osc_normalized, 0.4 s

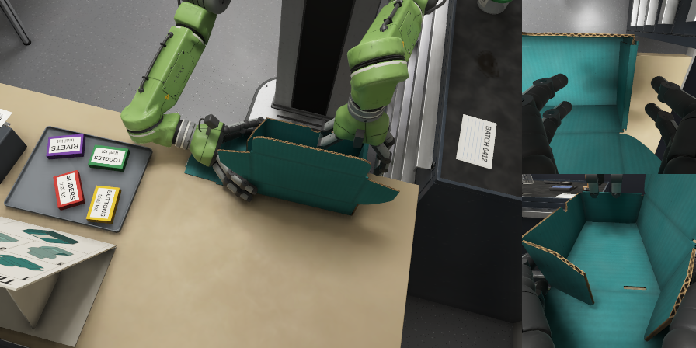R 513 -42 26, -6 96 -26, 100 8 5, 126, tips 18 -85 141, 18 84 140, -18 85 140, -18 -84 141. L 495 139 95, 3 6 -100, -3 100 5, 94, tips 18 55 147, 18 -55 147, -18 -55 147, -18 54 147. Base. Camera 965 71 841, -45 -11 -88, -27 96 2

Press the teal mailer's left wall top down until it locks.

[0.000, 0.000, 0.000, 0.000, 0.000, 0.000, -1.00, 0.000, 0.000, 0.000, 0.000, 0.000, 0.000, 0.000, 0.000, 0.000, 0.000, 0.000, 0.000, -0.008, -0.070, -0.335, 0.032, -0.047, 0.001, -0.58, 0.000, 0.000, 0.000, 0.000, 0.000, 0.000, 0.000, 0.000, 0.000, 0.000, 0.000, 0.000, 0.000, 0.000, 0.000]
